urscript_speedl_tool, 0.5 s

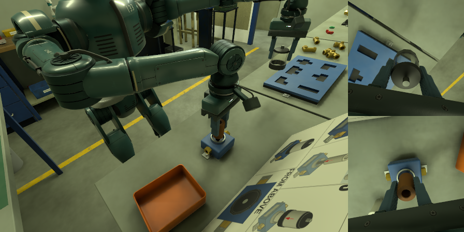R 94 368 363, 0 100 -1, -70 -1 -72, 31. L 362 293 635, -1 100 0, -87 -1 49, 51. Base. Camera 455, -7 65 76, 99 10 0

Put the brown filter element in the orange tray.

speedl(in_tool([0.008, 0.101, -0.074, 0.00, 0.00, 0.00]), a=5) # right
rq_move(252) # right
speedl(in_tool([0.000, 0.000, 0.000, 0.00, 0.00, 0.00]), a=5) # left
rq_move(160) # left
set_base([0.000, 0.000, 0.000])
